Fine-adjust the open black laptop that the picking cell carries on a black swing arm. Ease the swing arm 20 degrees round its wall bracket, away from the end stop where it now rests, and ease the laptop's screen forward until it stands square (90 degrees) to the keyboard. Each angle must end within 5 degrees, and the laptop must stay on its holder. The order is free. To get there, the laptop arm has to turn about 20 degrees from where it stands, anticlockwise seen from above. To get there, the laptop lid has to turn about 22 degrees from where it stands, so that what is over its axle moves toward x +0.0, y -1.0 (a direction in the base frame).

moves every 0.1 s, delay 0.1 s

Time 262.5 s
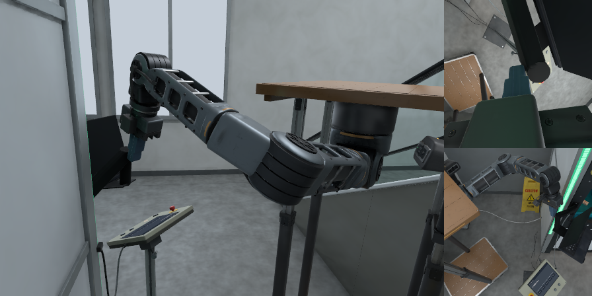C516 R445558421473594520423467555000e528539361

R495498503
hold
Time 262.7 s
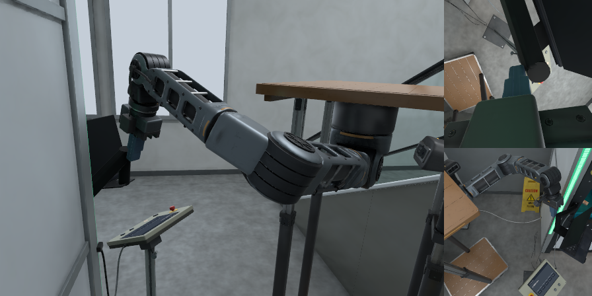C516 R444558422473594520423467555000e526538362

R498498501
R498498501
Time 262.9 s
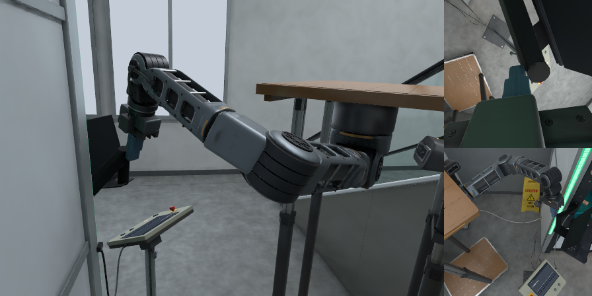C516 R444558422473594520423466555000e526538362

hold
hold
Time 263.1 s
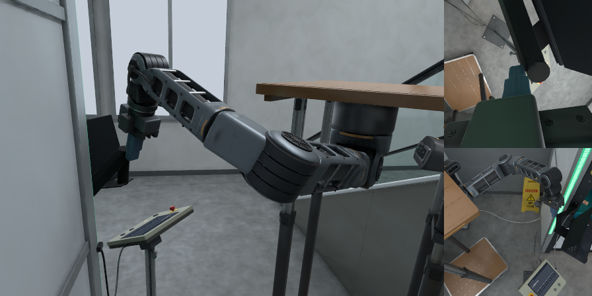C516 R444558422473594520423466555000e526538362

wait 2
R500498500
R502497498
R505497497e503504496
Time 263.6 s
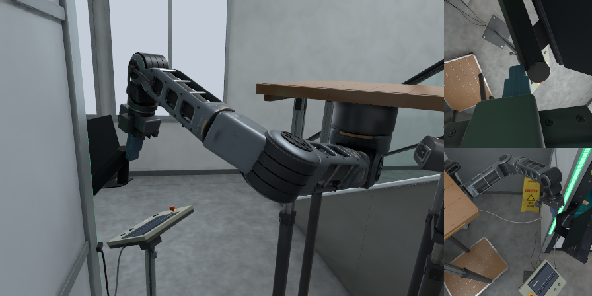C516 R444558422473594520423466555000e527538362

R508496497
R509495497
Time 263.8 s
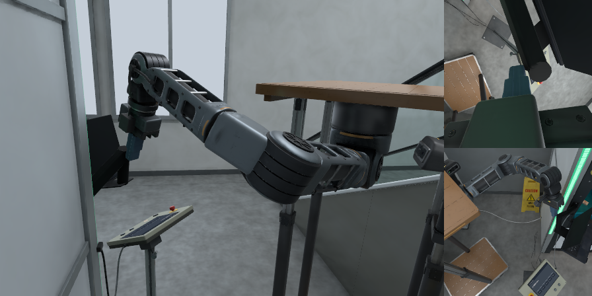C516 R445558421472594520423466554000e527539361

R511494497
R513493496500500500540
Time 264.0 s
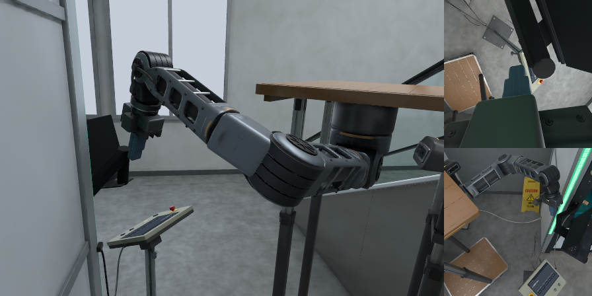C516 R446557421472594520423466554000e528539360

R515490495500500500540
R517488496500500500540
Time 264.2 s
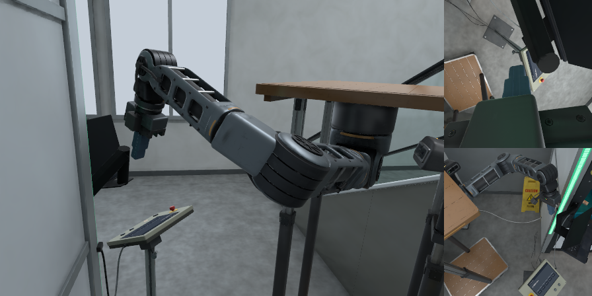C516 R449556420472594520423466554000e530539359

R519487498500500500540
R521485499499500500540
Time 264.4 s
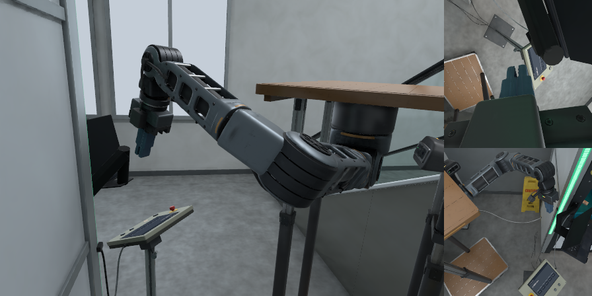C516 R452554419472594520423466554008e532538357

R523482500500501500540
R523480499500500500540
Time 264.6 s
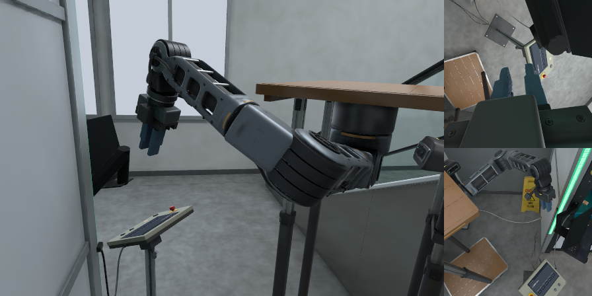C516 R457551419472594519423466555026e535536356

R524479500500500499540
R524478501500500499540
